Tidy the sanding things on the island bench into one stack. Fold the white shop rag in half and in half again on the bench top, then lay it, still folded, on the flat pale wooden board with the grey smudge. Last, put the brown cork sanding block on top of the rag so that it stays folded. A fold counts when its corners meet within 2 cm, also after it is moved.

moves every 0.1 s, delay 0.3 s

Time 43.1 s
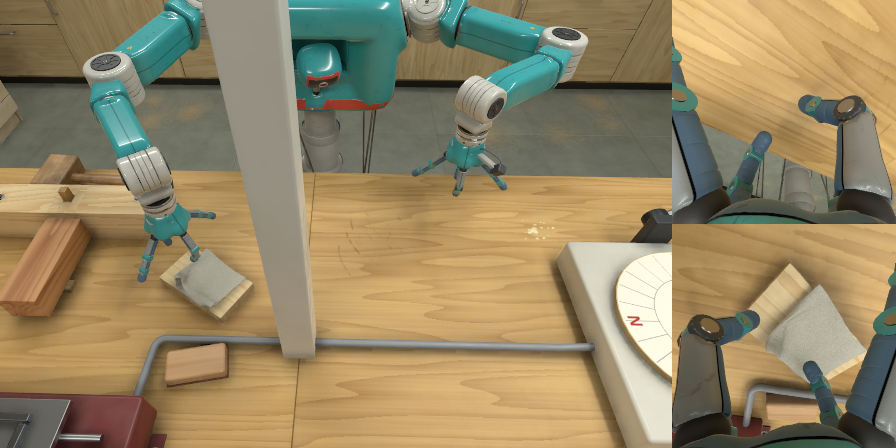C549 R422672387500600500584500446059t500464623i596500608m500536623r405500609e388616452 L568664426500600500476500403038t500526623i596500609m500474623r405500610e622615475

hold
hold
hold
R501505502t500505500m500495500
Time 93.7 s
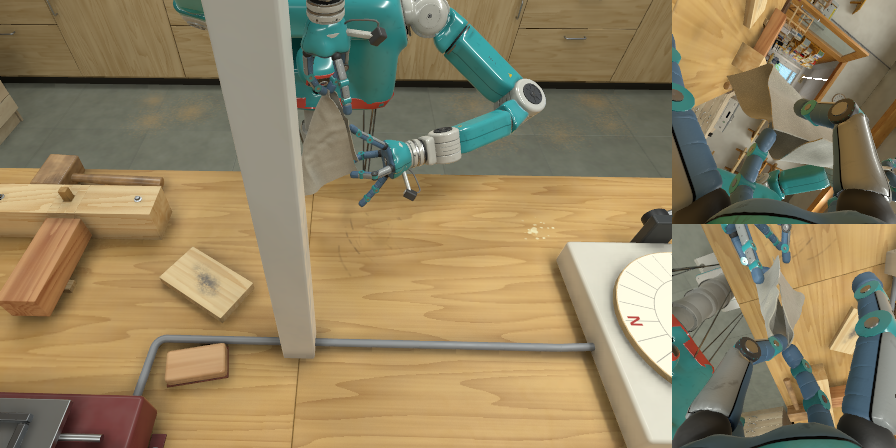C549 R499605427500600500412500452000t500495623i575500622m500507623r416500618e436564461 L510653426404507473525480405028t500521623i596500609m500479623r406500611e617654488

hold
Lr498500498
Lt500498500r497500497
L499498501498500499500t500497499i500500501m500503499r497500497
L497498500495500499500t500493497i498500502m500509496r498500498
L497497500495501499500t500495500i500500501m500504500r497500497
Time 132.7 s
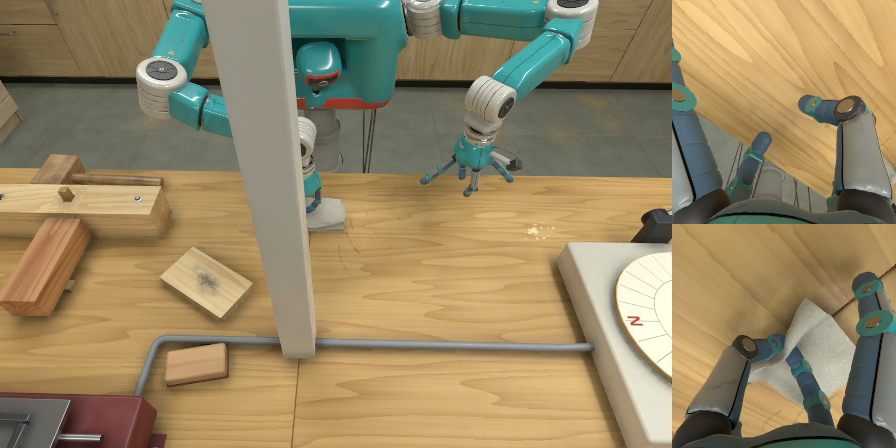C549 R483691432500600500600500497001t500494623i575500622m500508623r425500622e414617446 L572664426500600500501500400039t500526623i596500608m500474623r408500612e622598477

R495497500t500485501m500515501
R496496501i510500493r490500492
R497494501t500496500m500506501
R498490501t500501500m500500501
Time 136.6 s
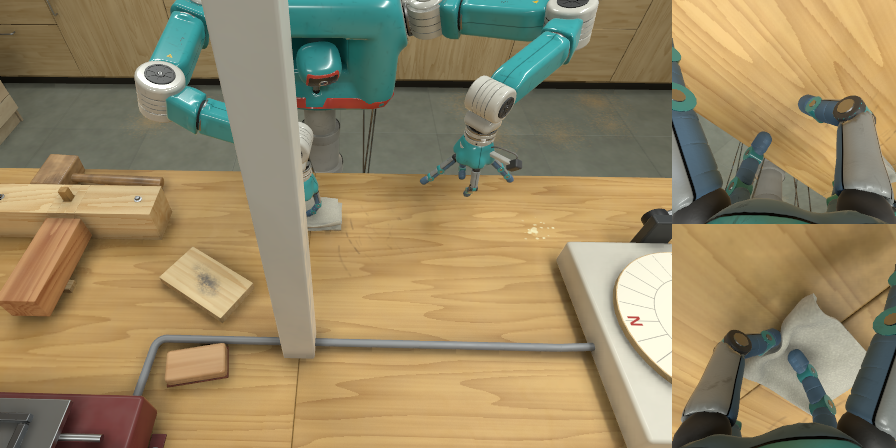C549 R482693431500600500600500497012t500488624i596500608m500514622r408500612e413619446 L572664426500600500501500400039t500526623i596500608m500474623r408500612e622598477

R503502501t500505500m500498502
R503502501t500501499m500497501
Rm500496501
Rm500496500
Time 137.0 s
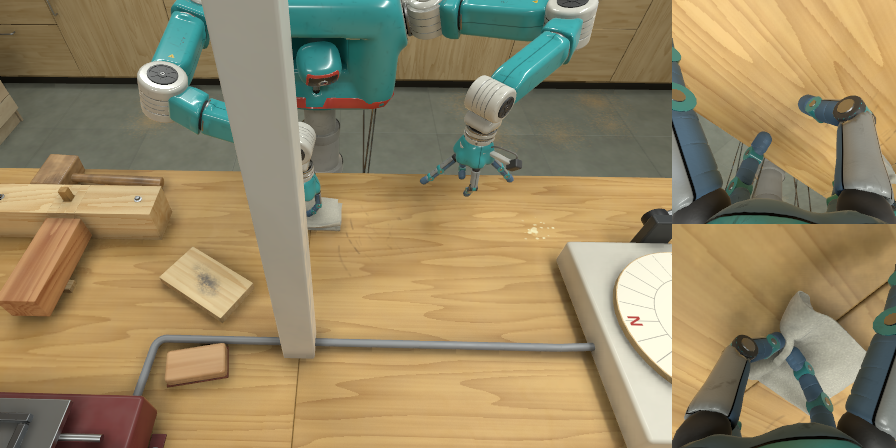C549 R482693431500600500600500497004t500492624i596500608m500510622r408500612e414619446 L572664426500600500501500400039t500526623i596500608m500474623r408500612e622598477

R500502501t500505498m500500499
Rt500511495i498500502m500493496r497500497
Rt500516492i495500504m500486491r499500500
Rt500517490i495500504m500482488r503500502
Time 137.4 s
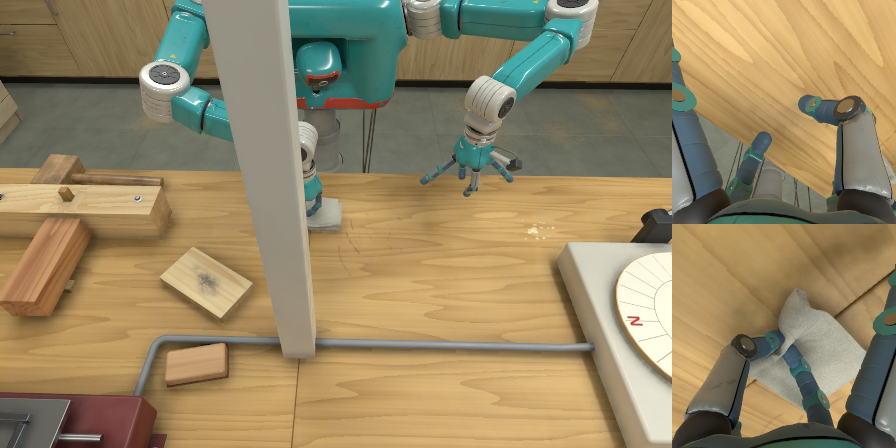C549 R484693431500600500600500497002t500490625i596500608m500506623r408500612e415619446 L572664426500600500501500400039t500526623i596500608m500474623r408500612e622598477

Ri495500504r504500503
Ri495500504r505500504
Ri495500504r506500504
R500499501i495500503
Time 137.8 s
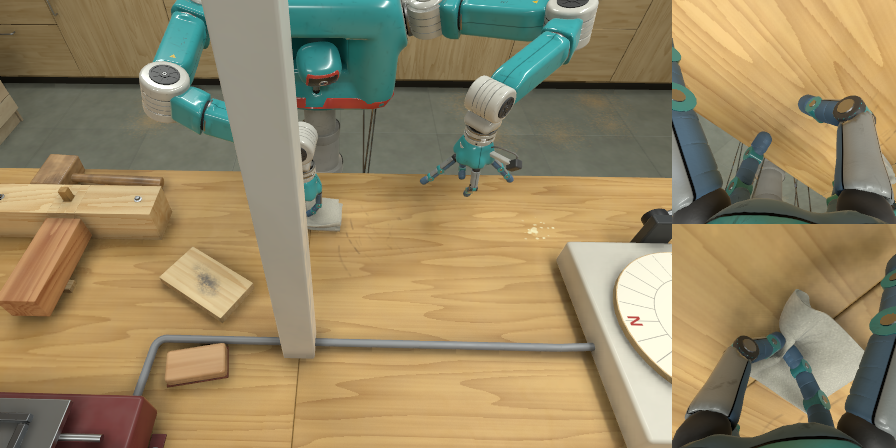C549 R483693431500600500600500497000t500493624i592500612m500506622r410500613e415619446 L572664426500600500501500400039t500526623i596500608m500474623r408500612e622598477

R501498501t500511493i499500500m500488492r500500499
R503498501t500502497i506500496m500498498r492500494
R504497501t500495499i510500493m500506501r489500492
R503497501t500495500i508500494m500507502
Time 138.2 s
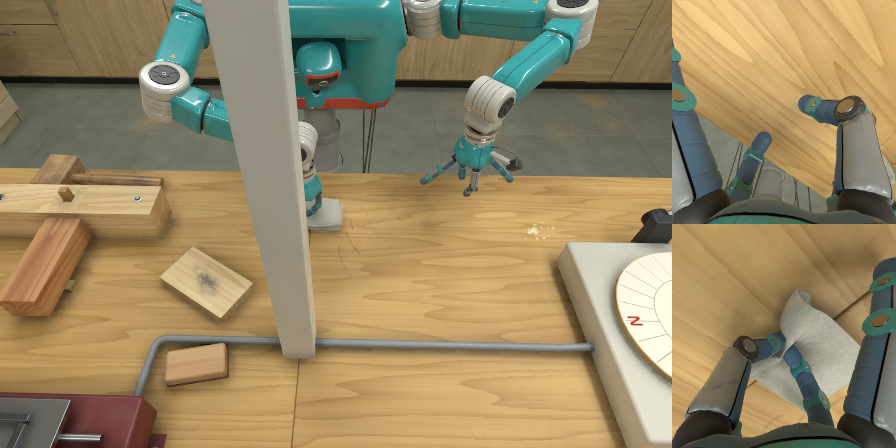C549 R483693431500600500600500497000t500493624i586500616m500506622r416500618e415619446 L572664426500600500501500400039t500526623i596500608m500474623r408500612e622598477

Rt500495500m500507502r495500496
Rt500498500m500503501
R500500500
R500502500r499500499
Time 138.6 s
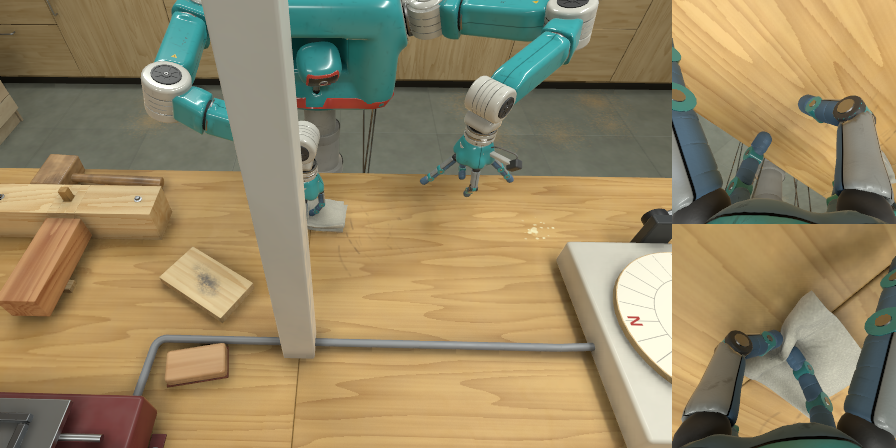C549 R485692431500600500600500497009t500488623i595500610m500511623r405500610e416619446 L572664426500600500501500400039t500526623i596500608m500474623r408500612e622598477

R500502501
hold
hold
Rm500502501
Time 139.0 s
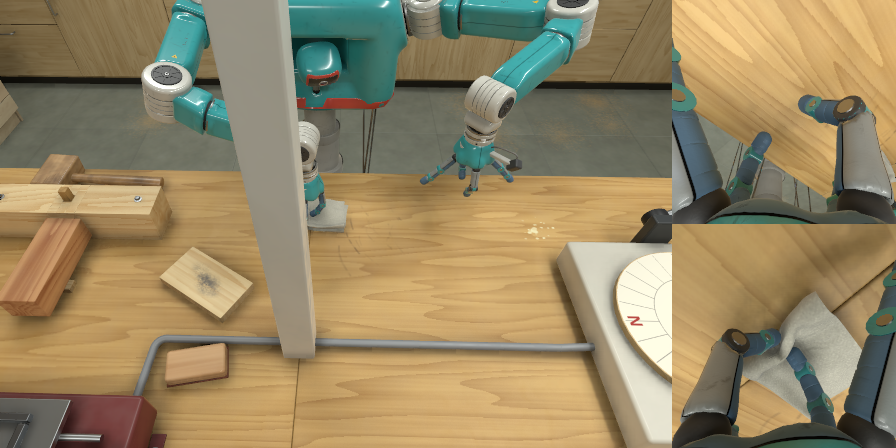C549 R485693431500600500600500497012t500487623i596500609m500512623r404500609e416619446 L572664426500600500501500400039t500526623i596500608m500474623r408500612e622598477

R499502501
hold
R499502501m500503502
R500502501t500505500m500497501
R501503501
R502503501t500505500m500497501
R502502501t500506500
R501502501t500506499m500503501
R501503501t500504499m500501501
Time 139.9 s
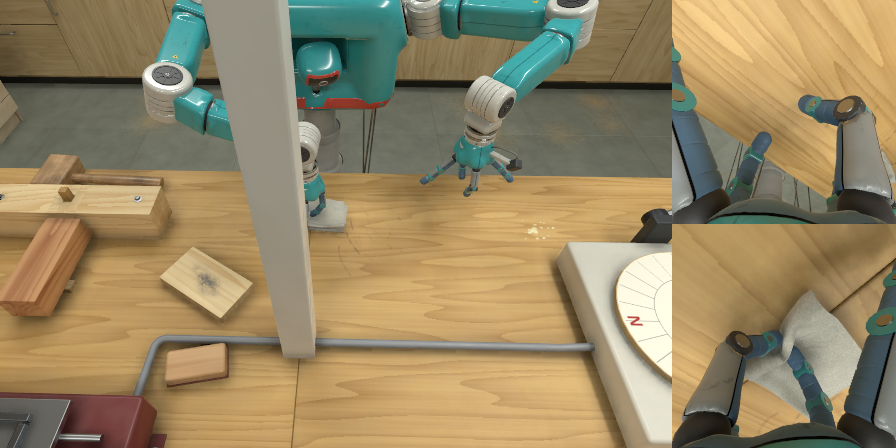C549 R485693431500600500600500497007t500489623i596500609m500509622r404500609e417619446 L572664426500600500501500400039t500526623i596500608m500474623r408500612e622598477

R502503501t500507496i499500500m500493497r501500500
Rt500512492i497500503m500485492r503500502
R501502501t500516490i495500504m500481488r505500504
Ri495500504r505500504
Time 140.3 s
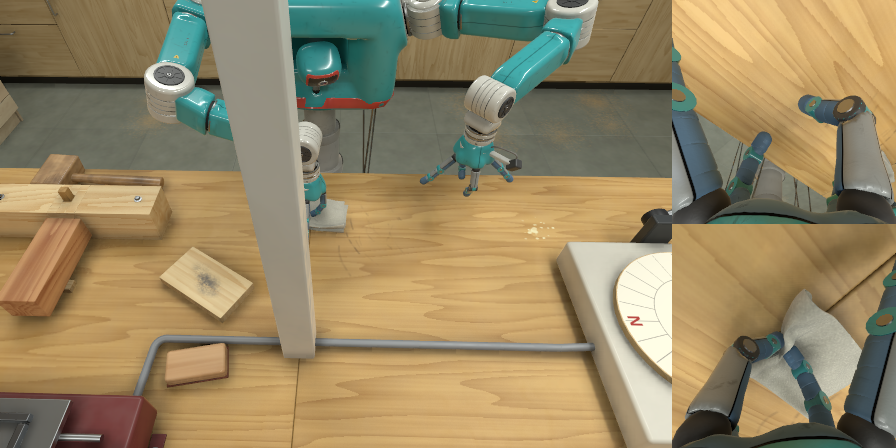C549 R486693431500600500600500496002t500492625i596500609m500508622r404500609e418619446 L572664426500600500501500400039t500526623i596500608m500474623r408500612e622598477

Ri495500504r504500503
Ri495500504r503500502
Ri494500504
Ri494500504
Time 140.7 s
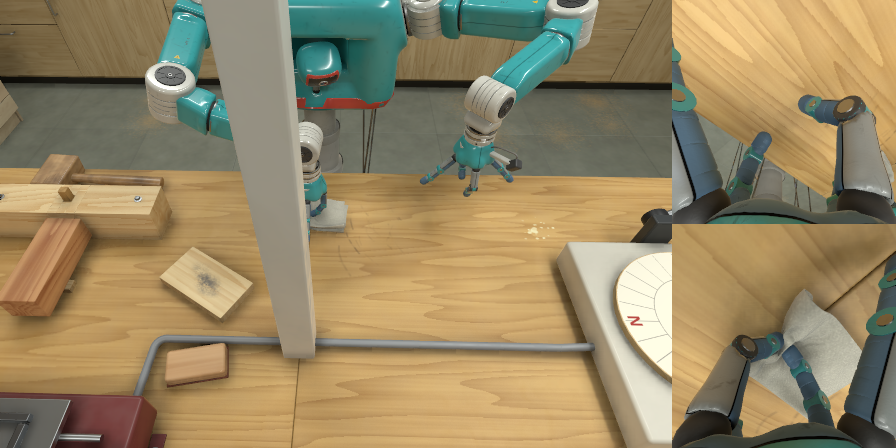C549 R486693430500600500600500497001t500492624i592500612m500506622r411500614e418619446 L572664426500600500501500400039t500526623i596500608m500474623r408500612e622598477

Ri495500503r499500499
R501495501i495500503
R502488501
R503478500i496500502
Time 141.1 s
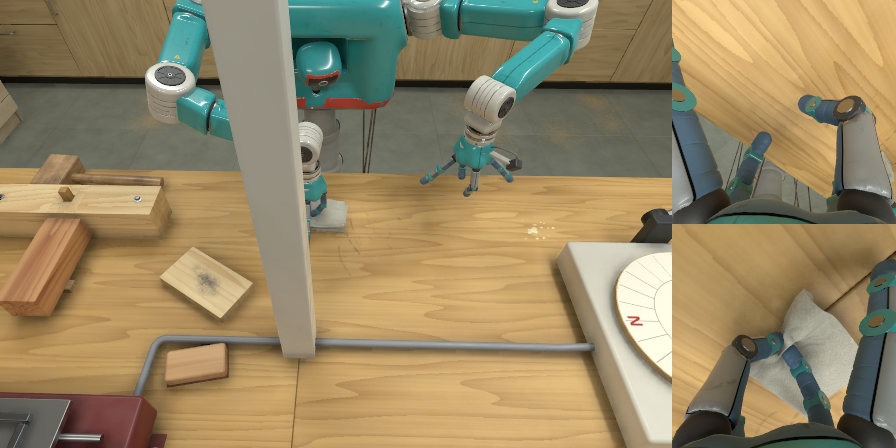C549 R486693430500600500600500497001t500492624i585500617m500506622r417500619e418619446 L572664426500600500501500400039t500526623i596500608m500474623r408500612e622598477

R504468501
R503460498500501500500i498500501
R501454494500502499500i498500501
R496453486499503498500i498500501
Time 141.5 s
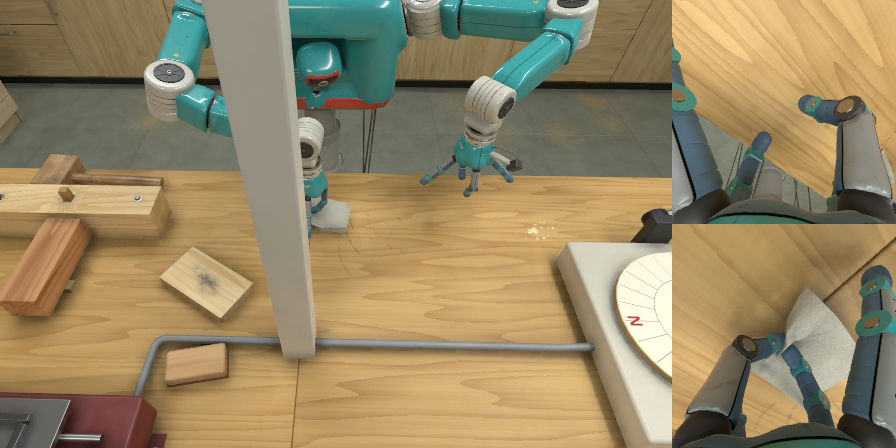C549 R487688430500600500600500497000t500492624i580500620m500506622r419500620e418617446 L572664426500600500501500400039t500526623i596500608m500474623r408500612e622598477

R489457478498506498500
R482464471498508497500e485480502
R477472466499509497500i499500500
R474479462498509497500
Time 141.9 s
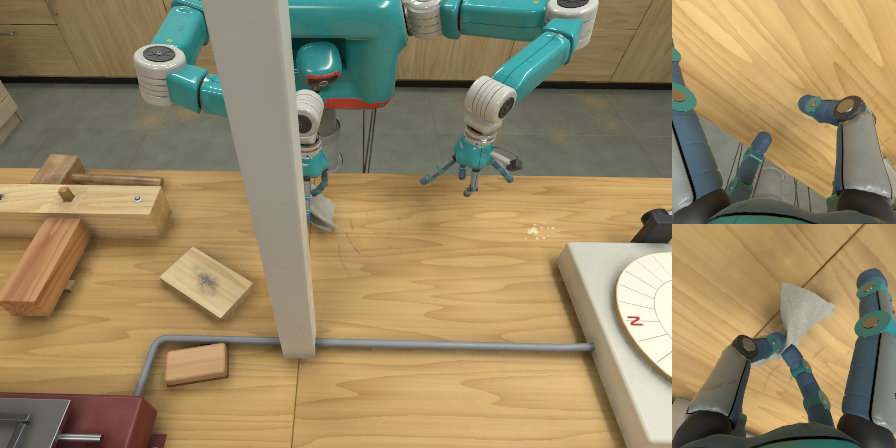C549 R487670427501600500600499494000t500493624i578500621m500506622r419500620e416608445 L572664426500600500501500400039t500526623i596500608m500474623r408500612e622598477

R473484461498509497500i498500500
R472489461498509497500
R471494460498509496500
R470497460498509496500
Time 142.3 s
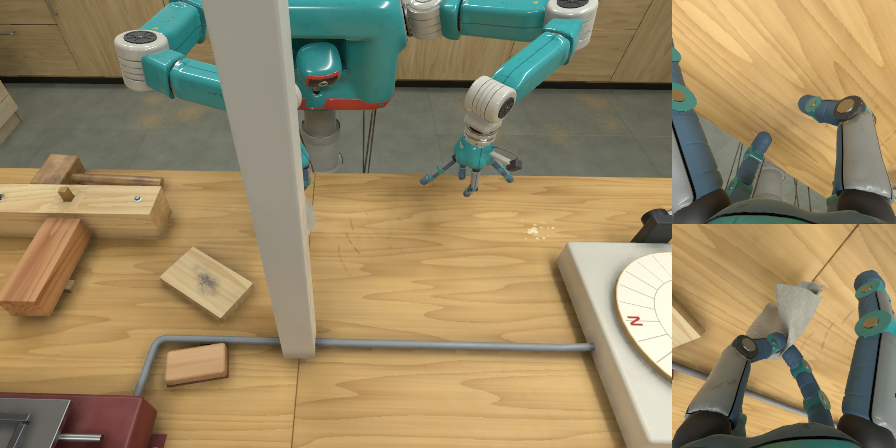C549 R479659415505600497598495483000t500493624i577500621m500506622r419500620e410602446 L572664426500600500501500400039t500526623i596500608m500474623r408500612e622598478

R470499460498509497500
R471499460497509497500e502502499
R472499462497509497500
R474498466498509497500
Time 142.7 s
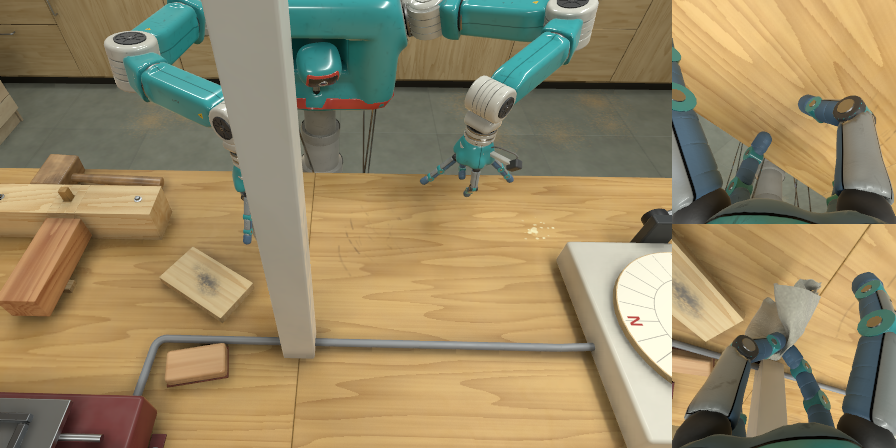C549 R466655395510599493594488469000t500493624i575500622m500506622r419500620e405603447 L572664426500600500501500400039t500526623i596500608m500474623r408500612e622598478

R479499471498509497500
R484498477498508497500
R488498483498506498500
R492498490
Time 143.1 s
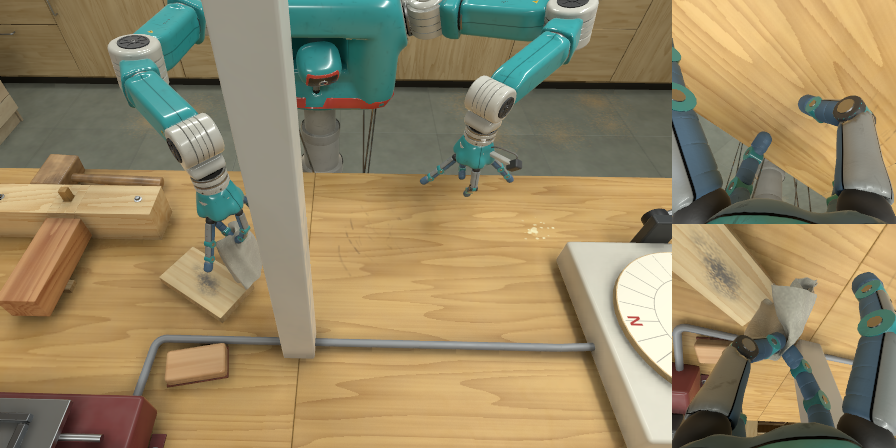C549 R453655379514598489589483457000t500493624i575500622m500506622r419500620e408605446 L572664426500600500501500400039t500526623i596500608m500474623r408500612e622598477

R496498497499501500500
R499498500
R500499501
hold
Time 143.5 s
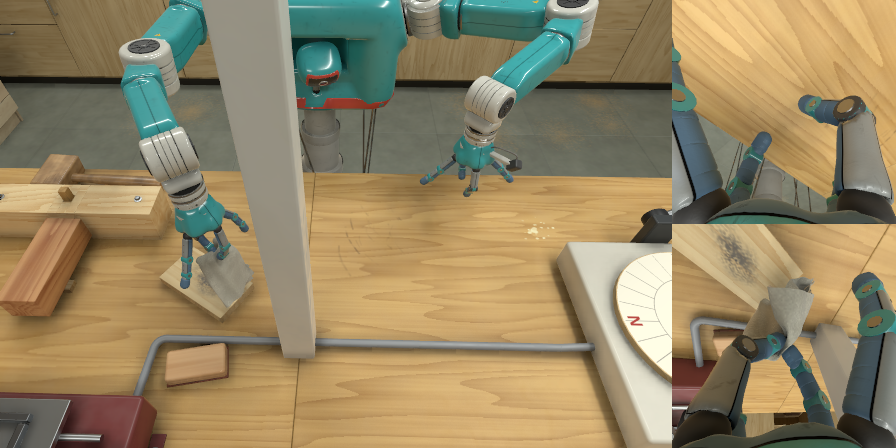C549 R448655371516598486584479450000t500493624i575500622m500506622r419500620e412606446 L572664426500600500501500400039t500526623i596500608m500474623r408500612e622598477

hold
hold
hold
hold
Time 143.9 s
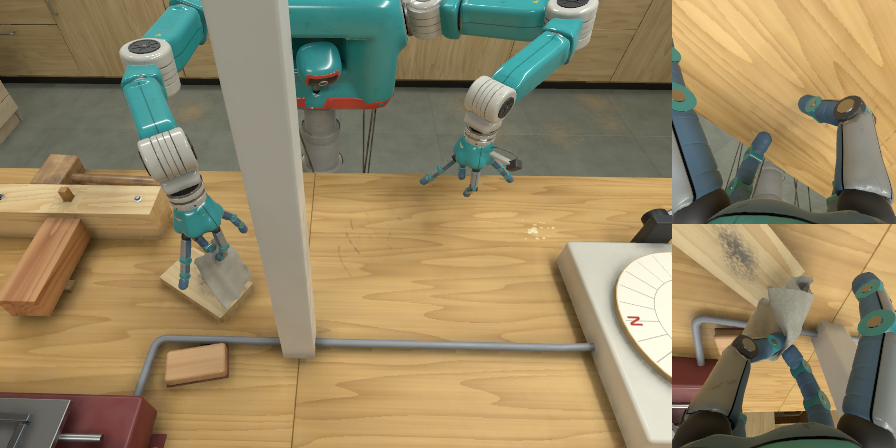C549 R448655370515598485584479450000t500493624i575500622m500506622r419500620e412606446 L572664426500600500501500400039t500526623i596500608m500474623r408500612e622598477

hold
hold
hold
hold
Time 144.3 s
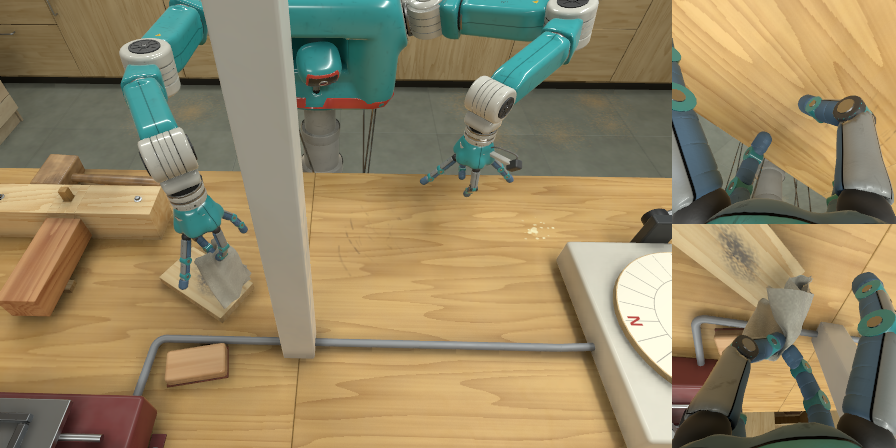C549 R448656370515598485584479450000t500493624i575500622m500506622r419500620e412606446 L572664426500600500501500400039t500526623i596500608m500474623r408500612e622598477

hold
R498505503
R495513505
R487519509
R481521513
R478521515501500500500
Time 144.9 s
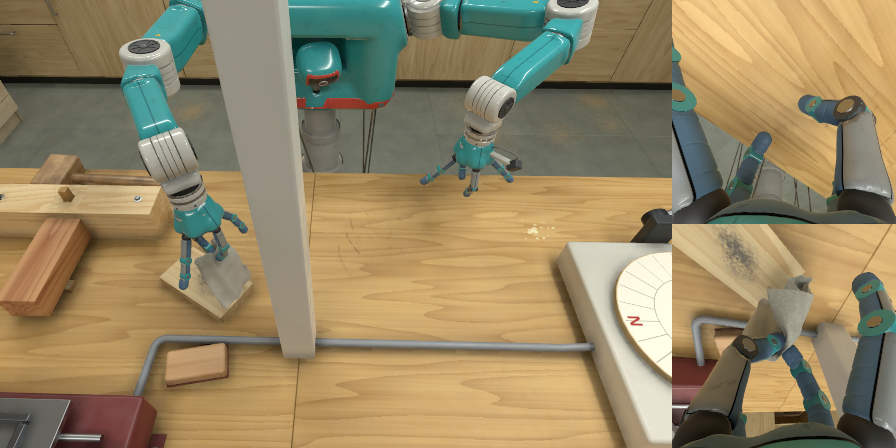C549 R448656371515598485584479450000t500493624i575500622m500506622r419500620e411606446 L572664426500600500501500400039t500526623i596500608m500474623r408500612e622598477

R478520516e471506506
R478520515503500503500
R478521515505500505500
R480522514505500505500
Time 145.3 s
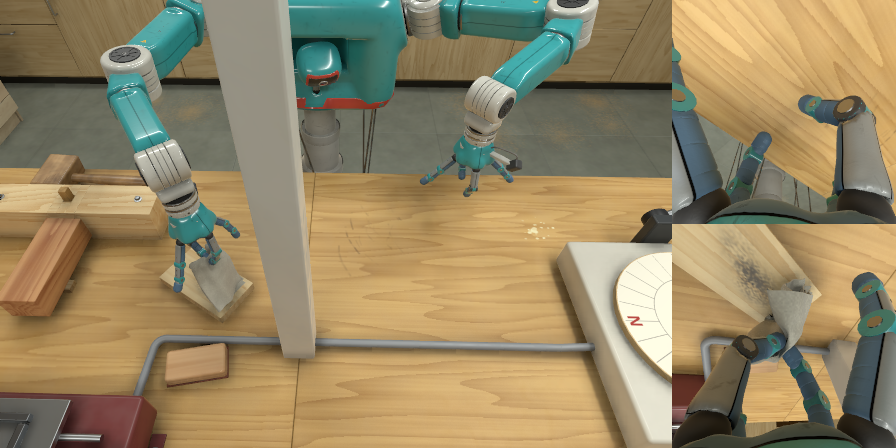C549 R442664375515598485584479449000t500493624i575500622m500506622r419500620e399611448 L572664426500600500501500400039t500526623i596500608m500474623r408500612e622598477

R481524514505500505500
R482523512505500506500
R485520511505500506500
R489516508504500505500
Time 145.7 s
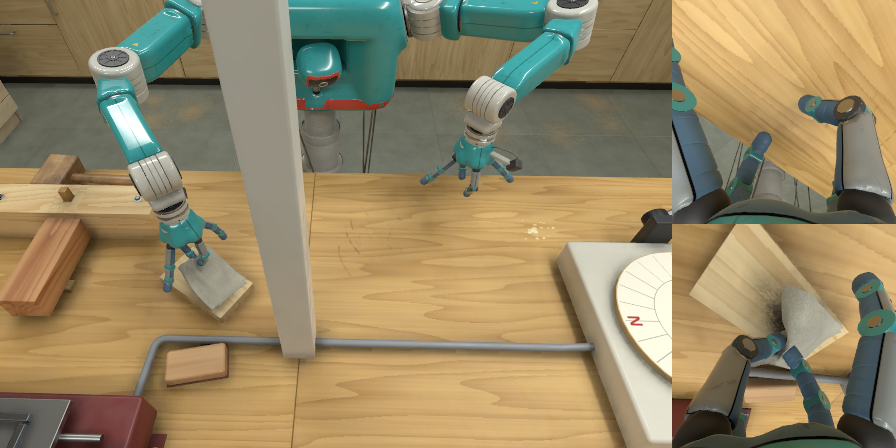C549 R432674381511599490585486449000t500493624i575500622m500506622r419500620e392614450 L572664426500600500501500400039t500526623i596500608m500474623r408500612e622599478

R492511506504500503500
R495505504502501502500
hold
hold
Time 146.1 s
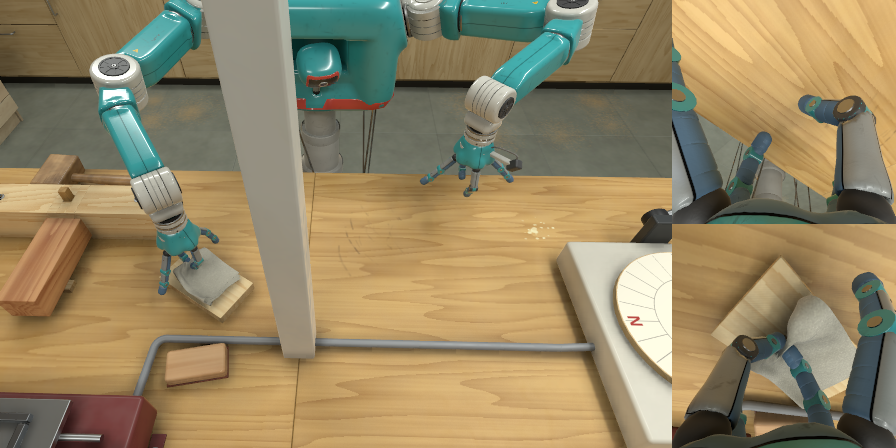C549 R425684386503600498585496448000t500492624i575500622m500506622r419500620e391618451 L572664426500600500501500400039t500526623i596500608m500474623r408500612e622599478

hold
R499498501t500513492i502500499m500485491r498500499
R497498503t500502496i508500496m500497496r491500494
R496498504t500490499i515500492m500511501r486500490
R496498503t500486500i518500489m500516502r490500492
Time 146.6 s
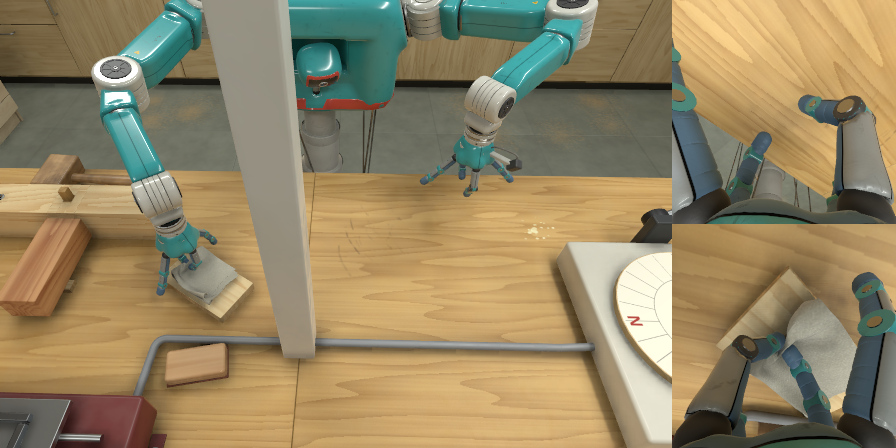C549 R423687387500600500585500447000t500492624i575500622m500506622r419500620e391618451 L572664426500600500501500400039t500526623i596500608m500474623r408500612e622599478

R496498503t500487501i514500490m500517503
R497497503t500493500i508500494m500509501r497500497
R497493503t500498500
R498489502t500497500m500504500
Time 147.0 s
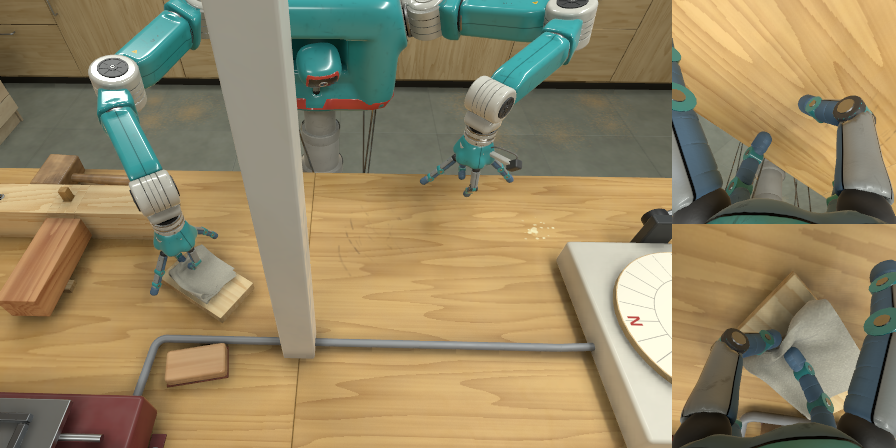C549 R422686388500600500585500447009t500488622i585500616m500510621r410500614e390618451 L572664426500600500501500400039t500526623i596500608m500474623r408500612e622599478

R500483502t500489500m500512500
R503478502t500486500m500514500
R512473505500505500500
R522472510500512500500e504482497
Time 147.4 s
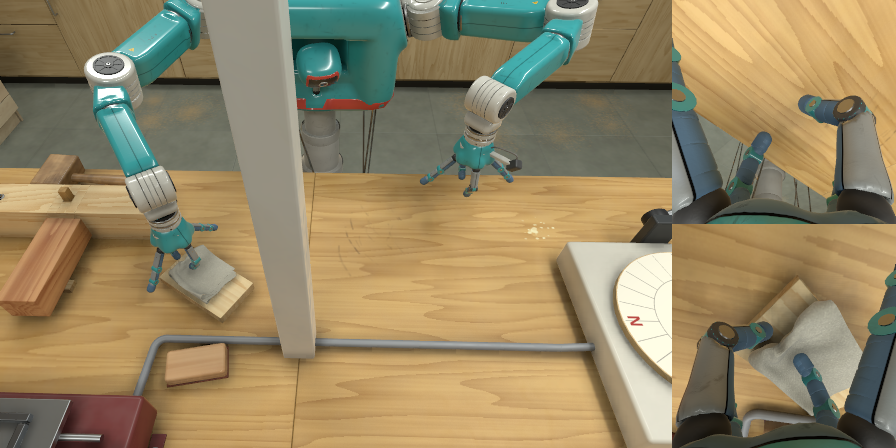C549 R421684388500600500585500447032t500477623i597500608m500522623r410500614e388617452 L572664426500600500501500400039t500526623i596500608m500474623r408500612e622599478

R535480515500518500500m500503500
R545490519500521500500
R551499522500522500500
R551503521500523500500
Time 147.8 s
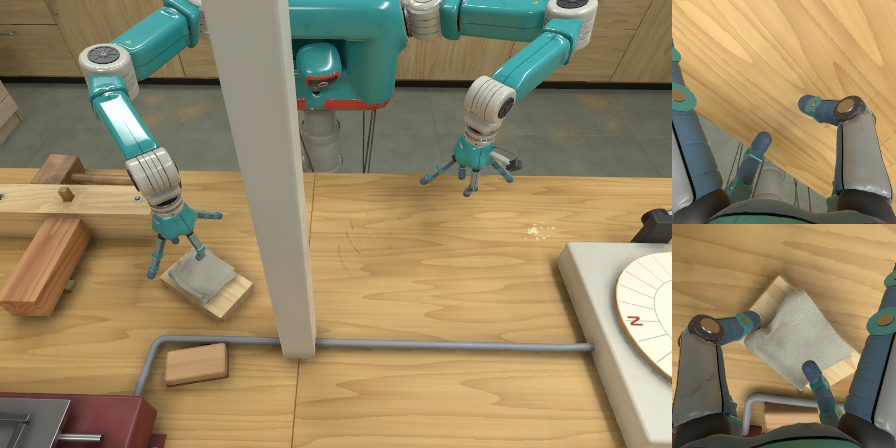C549 R426674390500600500580500441058t500464623i596500608m500535623r410500614e388611452 L572664426500600500501500400039t500526623i596500608m500474623r408500612e622599478

R549507519500524500500
R544511516500524500500e526505493
R537513513500523500500e525506494
R530512509500523500500e522505496
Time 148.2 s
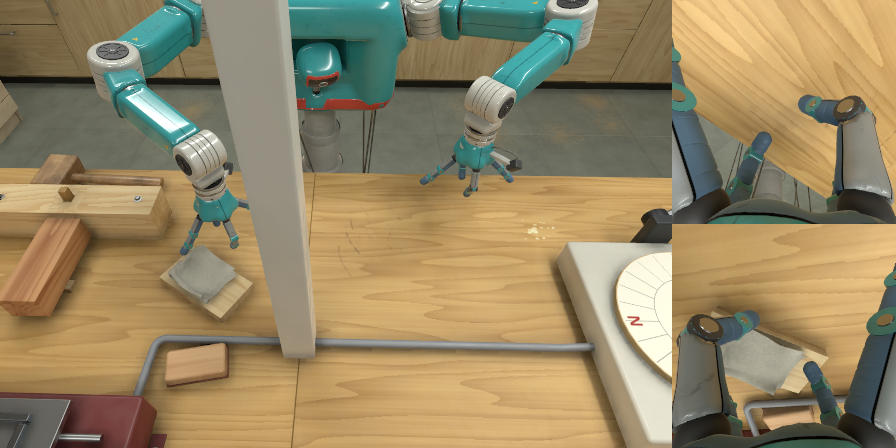C549 R443673398500600500561500421060t500463623i596500608m500536623r410500614e395610449 L572664426500600500501500400039t500526623i596500608m500474623r408500612e622599478

R522511507500520500500
R515507505499516500500
R508504503500509500500
hold
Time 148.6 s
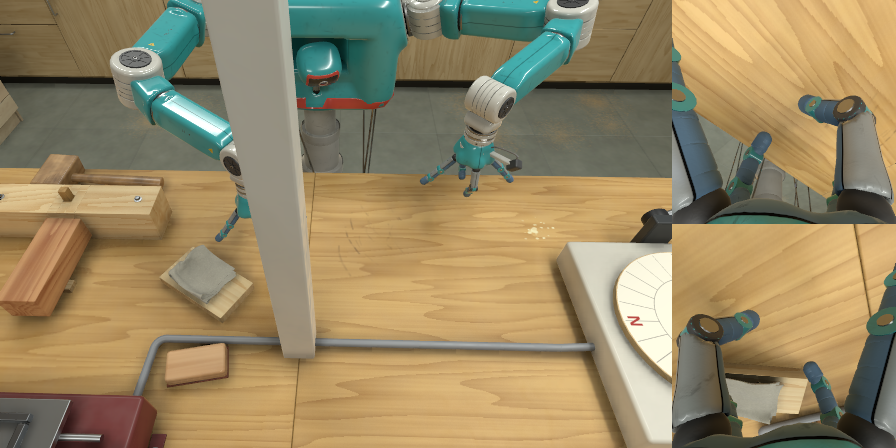C549 R461678404500600500531500405060t500463623i596500608m500537623r410500614e405612447 L572664426500600500501500400039t500526623i596500608m500474623r408500612e622598477

hold
hold
hold
R491500496488500508500t500496500m500504500
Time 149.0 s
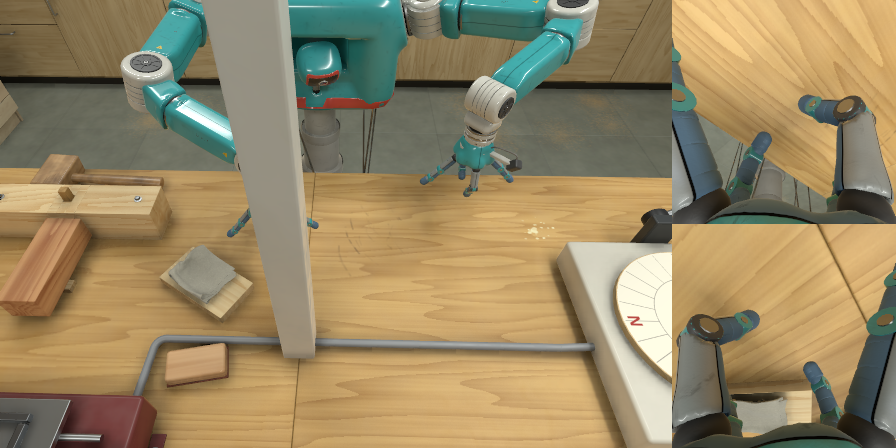C549 R467681405500600501512501401060t500463623i596500608m500537623r410500614e409614446 L572664426500600500501500400039t500526623i596500608m500474623r408500612e622598477

R483502491476499517500t500494500m500506500
R478503488472498521500
R477504488472499521500
R481504490472499520500
R487503493474499519500
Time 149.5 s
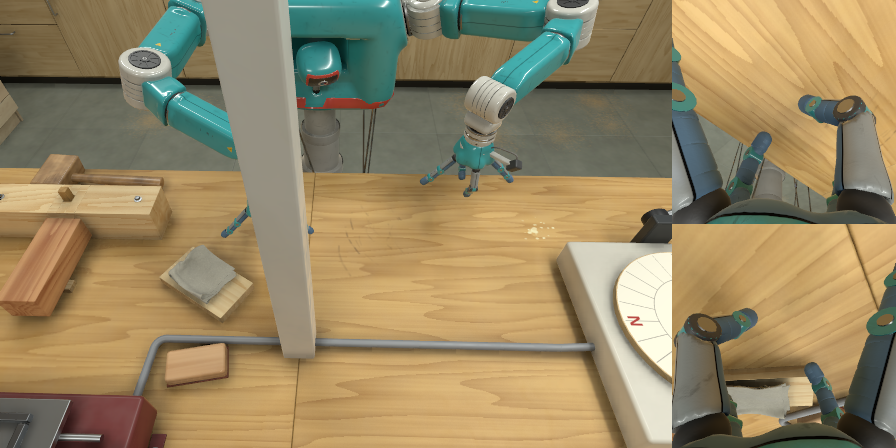C549 R463682402488598484513486402066t500460623i596500608m500539623r410500614e408611446 L572664426500600500501500400039t500526623i596500608m500474623r408500612e622598477

R493500496483499512500
hold
R499498501499500501500
hold
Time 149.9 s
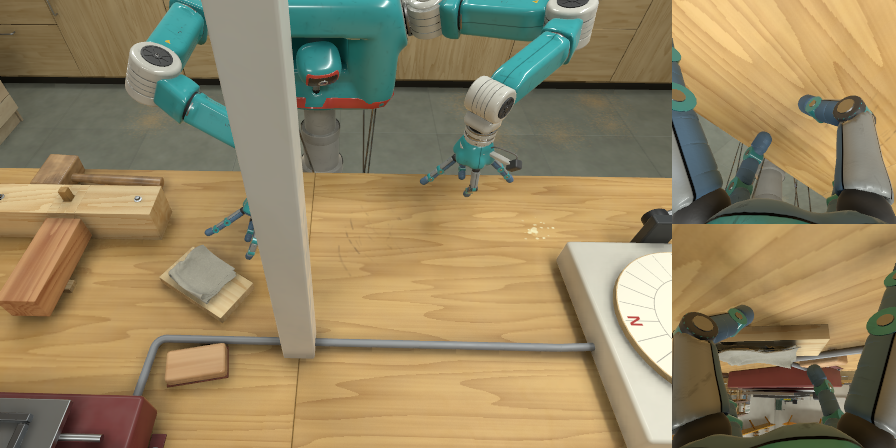C549 R454684397462576448524454415071t500458623i596500608m500542623r410500614e413609445 L572664426500600500501500400039t500526623i596500608m500474623r408500612e622598477

hold
R498495499504506494500t500504500m500496500r494500495e496497500 L491499500t500504500m500496500
R495490498507511489500t500512500m500489500e489493501 L479500499500499500500t500513500m500487500
R492486497508513487500t500504499m500494499 L469501498500493504500t500516500m500484500
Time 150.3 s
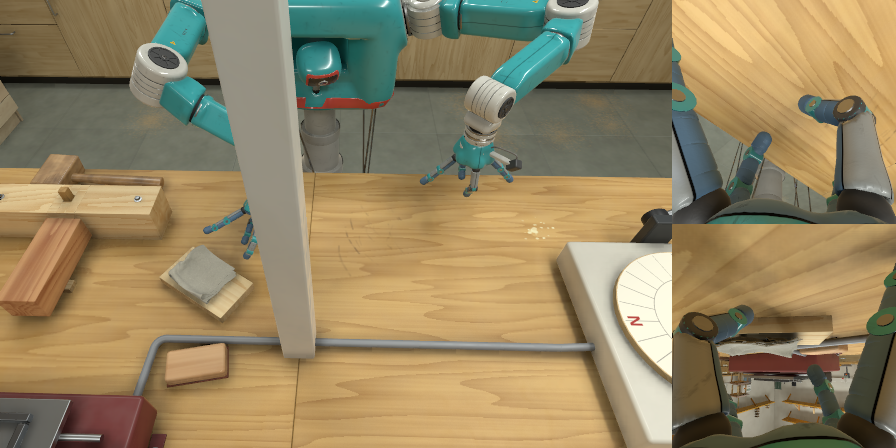C549 R453684397459572444526450417071t500458623i596500608m500542623r410500614e415609445 L572664426500600500501500400039t500526623i596500608m500474623r408500612e622598477

R491484497509514487500t500502500m500498500r497500497 L463501498500486508500
R489484496509514487500t500504500m500496500 L458503499500481511500
R486484494509513487500t500507499i499500501m500493499r499500499 L453502498500480512500
R482487493509513487500t500502500i499500500m500498500r498500498 L451502498500480513500
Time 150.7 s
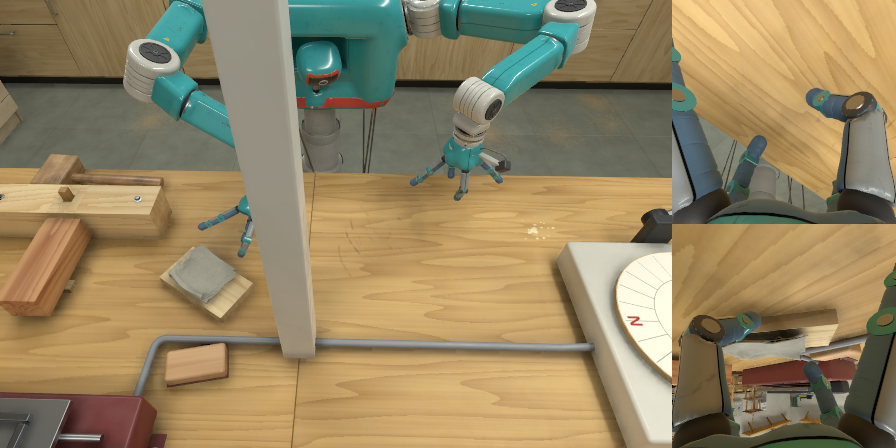C549 R452680396462581455509455411057t500465623i596500608m500535623r405500610e411607446 L565664425498600500505500400059t500537623i596500608m500464623r408500612e619599473

R481491492508514487500t500503500m500496500 L452502497500480513500
R480495492508514487500t500508498i499500501m500489497r500500499 L453503498500479512500
R480498492509513487500t500502500i502500498m500497500r497500498 L452503498500479512500
R479500492509513488500t500498501m500503501r498500498 L452505497500480512500e482510483
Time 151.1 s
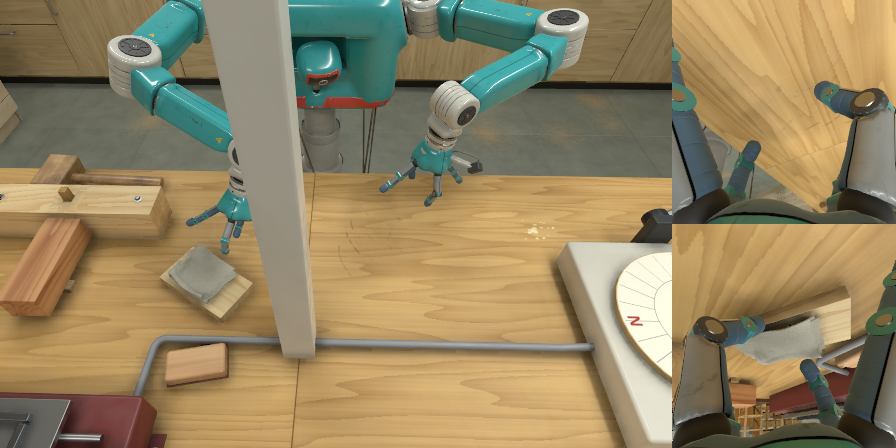C549 R446675394472592473483468407049t500469622i596500609m500531622r406500611e403606447 L545666424481598498533504406071t500542623i596500608m500458623r408500612e614603466

R479501492508513488500i503500497r498500498 L453507496500480512500
R480502492507513488500r497500497 L454509494499480512500
R480502492506511490500t500499500r498500498 L454511493499479512500
R481506492504506494500r495500496 L455515493500479513500
